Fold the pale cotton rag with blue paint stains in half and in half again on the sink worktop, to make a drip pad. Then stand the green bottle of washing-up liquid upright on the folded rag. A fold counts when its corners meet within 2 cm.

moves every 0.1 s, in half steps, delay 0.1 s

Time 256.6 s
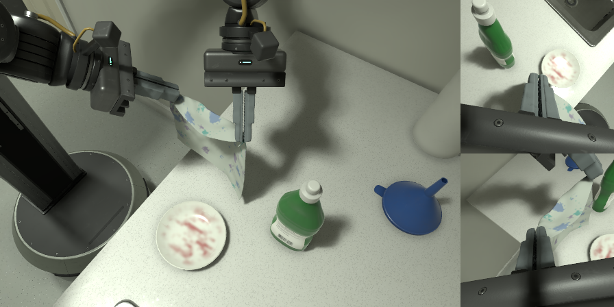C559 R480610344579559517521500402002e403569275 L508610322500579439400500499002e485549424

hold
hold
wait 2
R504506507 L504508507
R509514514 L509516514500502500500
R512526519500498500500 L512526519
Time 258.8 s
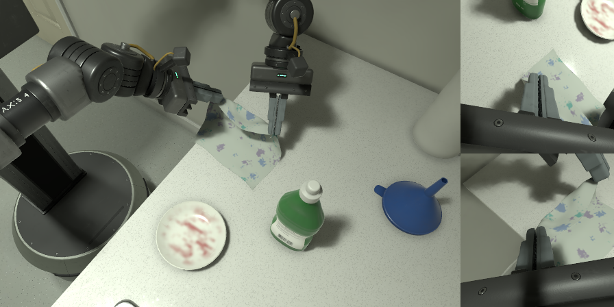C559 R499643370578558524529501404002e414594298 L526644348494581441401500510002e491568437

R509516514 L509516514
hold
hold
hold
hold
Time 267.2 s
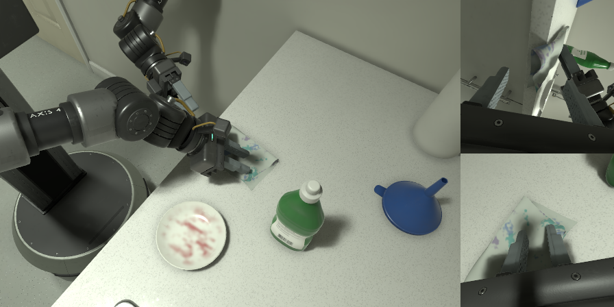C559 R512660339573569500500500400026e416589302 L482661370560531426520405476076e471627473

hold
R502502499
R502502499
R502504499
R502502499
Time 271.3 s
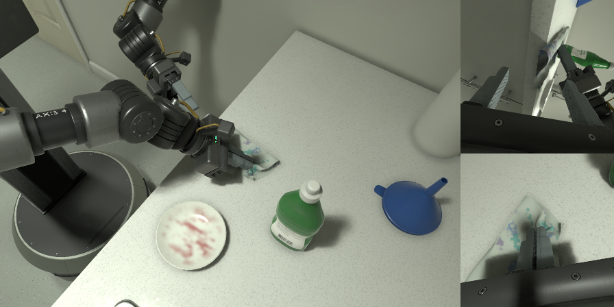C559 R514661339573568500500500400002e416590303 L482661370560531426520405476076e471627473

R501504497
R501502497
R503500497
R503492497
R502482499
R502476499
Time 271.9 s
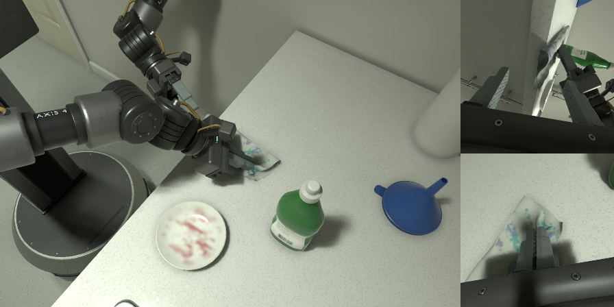C559 R514660338573569500500500400002e416589303 L482661370560531426520405476076e471627473

R500476500
hold
hold
R500500500
hold
hold
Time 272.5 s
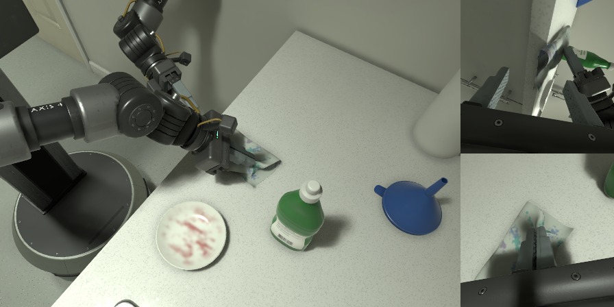C559 R514656338573569500500500400002e416587303 L482661370560531426520405476076e471627473

R503506497
R506512494
R506518494
R505516496
R502514499
R500512500500500500512
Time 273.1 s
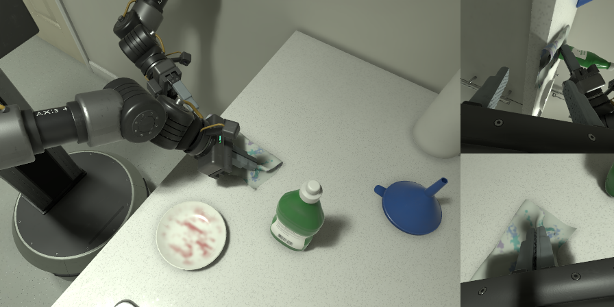C559 R516659337573569500501500400002e416590304 L482661370560531426520405476076e471627473

R499508496
R500504492500500500520
R498502488
R500502487500500500514
R499502490
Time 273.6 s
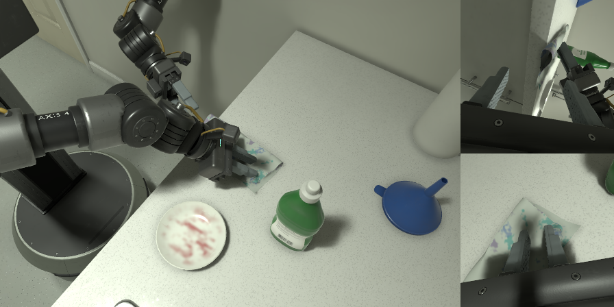C559 R515661336573569500500500400028e416591303 L482661370560531426520405476076e471627473

R500502494
hold
R501500497
R499492498
R500482500
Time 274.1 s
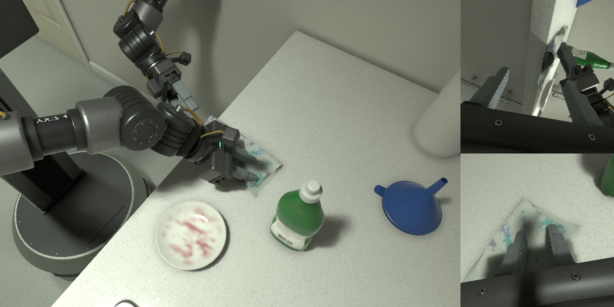C559 R515660335573569500501500400031e416590303 L482661370560531426520405476076e471627473

R499472504
R497468509
R493464519
R491464526
R492468528
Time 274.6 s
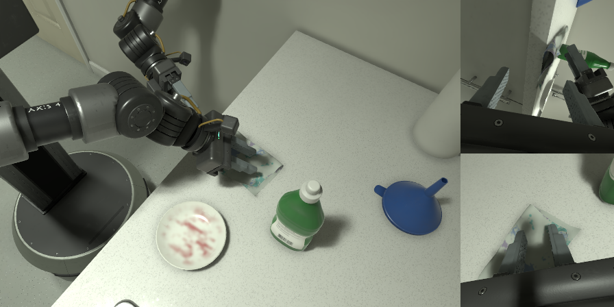C559 R515653338573569500500500400031e416585303 L482661370560531426520405476076e471627473

R494476523
R497486511
hold
hold
hold
R501504496500496500497
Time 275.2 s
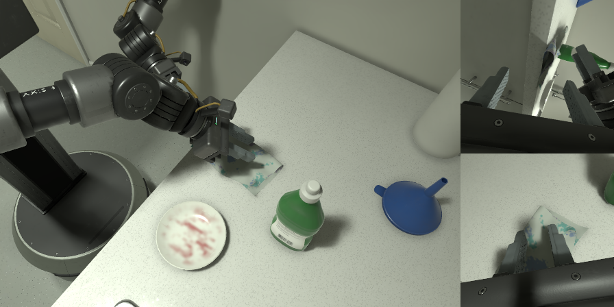C559 R514650341573569500500500400031e416583304 L482661370560531426520405476076e471627473

R501510491499490498491
R500518481497482499500
R501524475497476499494
R501524470497474499500
R502526474497474499497
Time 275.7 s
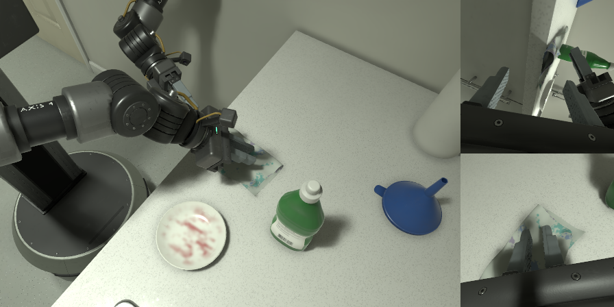C559 R514653338573568508513498401016e414585297 L482661370560531426520405476076e471627473

R502520480497478499500
R500518487497484499500
R500516494
R499518496
R499516498
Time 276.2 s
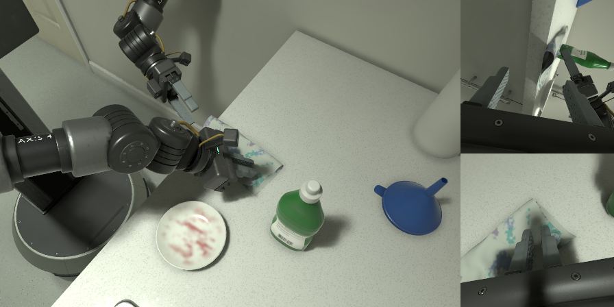C559 R515658334572568517526496404013e413588294 L482661370560531426520405476076e471627473

R499516498
hold
R499504498500500500509
R501500496
R502500493500500500518
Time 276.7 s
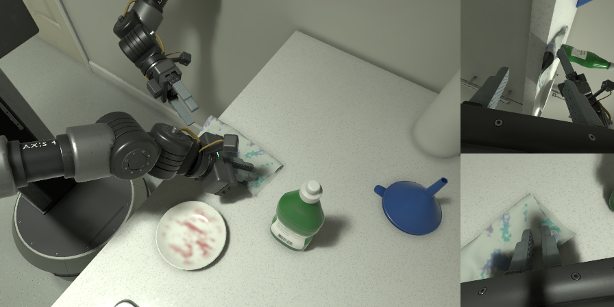C559 R515661333572568517526496404018e413590294 L482661370560531426520405476076e471627473

R503500491
R503500489500500500509
R502500487
R503500489500500500508
R503500489
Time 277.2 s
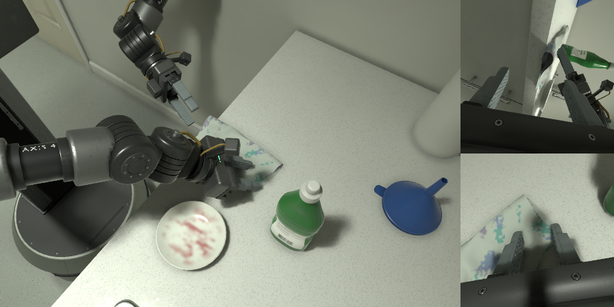C559 R515660331572568517526496404046e413590293 L482661370560531426520405476076e471627473

R503500489500500500506
R503500489
R501500491
hold
R499498498
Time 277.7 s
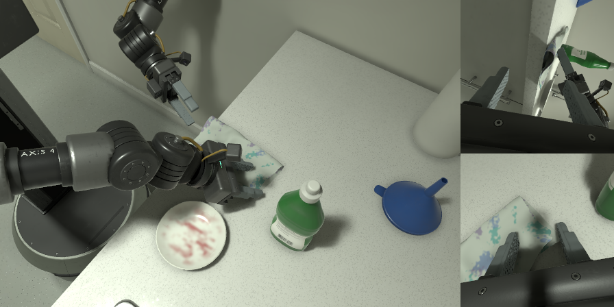C559 R516660329572568517526496404054e413590293 L482661370560531426520405476076e471627473

R501490502
R499478503500500500492
R497468509500504500500
R495464516503508501475
R489464531503514501500
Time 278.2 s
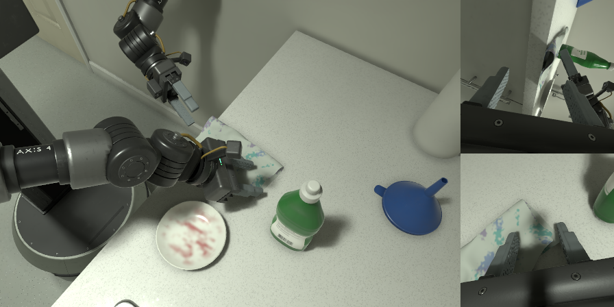C559 R515655330572568516524497403033e413587292 L482661370560531426520405476076e471627473

R485464540504516501487
R487466540504516501500
R490474528504514501500
R495486516
hold
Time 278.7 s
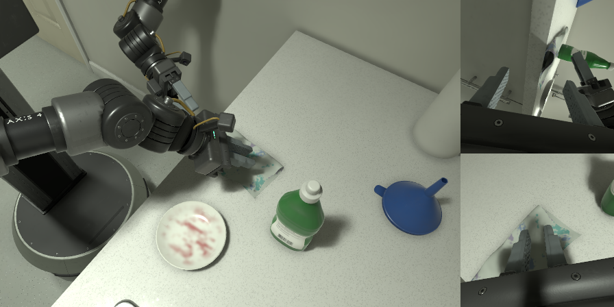C559 R513649338573568510513500401020e414582296 L482661370560531426520405476076e471627473

hold
hold
R502504487500502500500
R504510474498504501504
R508520458498506501500
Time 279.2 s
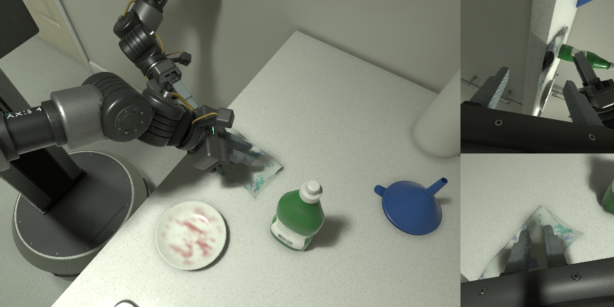C559 R513649336573568509512500401020e414583295 L482661370560531426520405476076e471627473

R510524451498508501505
R512526444498508501500
R512526444498508501500
R511524453498506501500
R508522464498506501500
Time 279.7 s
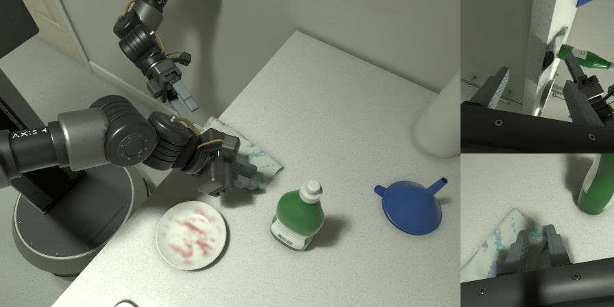C559 R516655324573568503506499400025e413587293 L482661370560531426520405476076e471627473

R504520480
R501520491
R499518498
R499516498
R499512498
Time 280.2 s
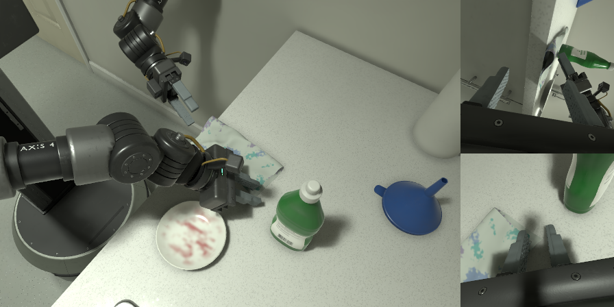C559 R517660321573569501504498400025e413590294 L482661370560531426520405476076e471627473

R500506500500500500495
R499502503
R500502506500500500487e502494506
R500502508
R499502509500500500488
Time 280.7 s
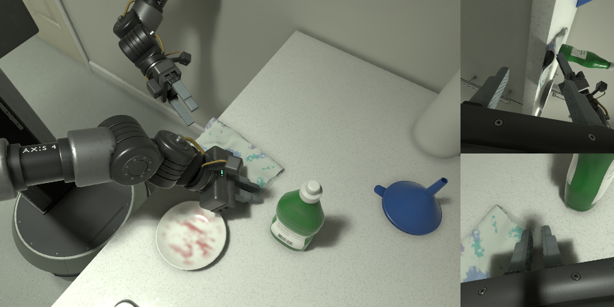C559 R517660321573568501504498400012e413590295 L482661370560531426520405476076e471627473

R499502511
R499502509
R500502508
R500502508
hold
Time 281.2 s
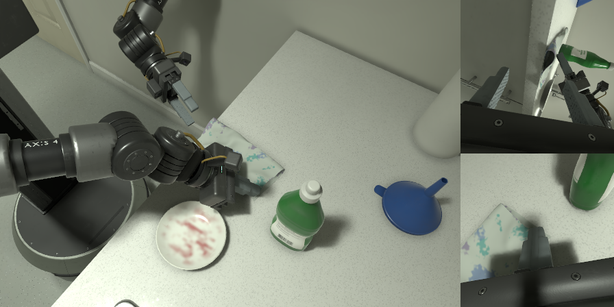C559 R517660323573568501504498400000e414590296 L482661370560531426520405476076e471627473

R499502503
hold
R499500498500500500514
R499498498
R500496500500500500517
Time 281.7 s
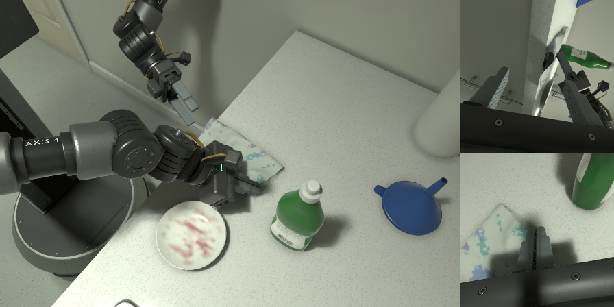C559 R516660324573568501504498400018e414590296 L482661370560531426520405476076e471627473

R500496500
R500492500
R500484500
R500476500
R497470505
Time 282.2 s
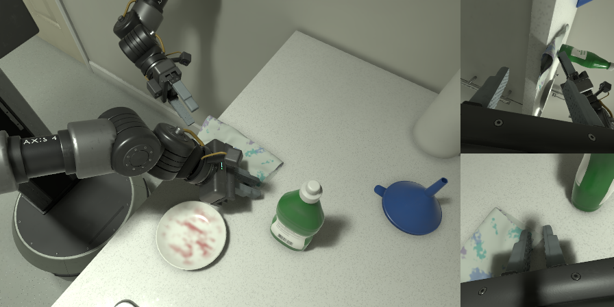C559 R517658324573568501504498400018e414588295 L482661370560531426520405476076e471627473

R496468514500498500500
R491472532503496501500
R487474546503492501500
R487478546
R490484535502494499500
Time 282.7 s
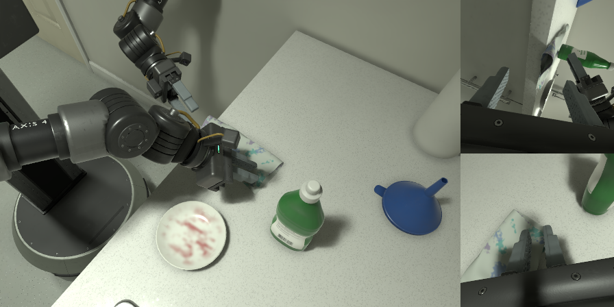C559 R514651331573568505507499400018e414583296 L482661370560531426520405476076e471627473

R496492520
R498496507
hold
hold
hold
R497502503500506500500
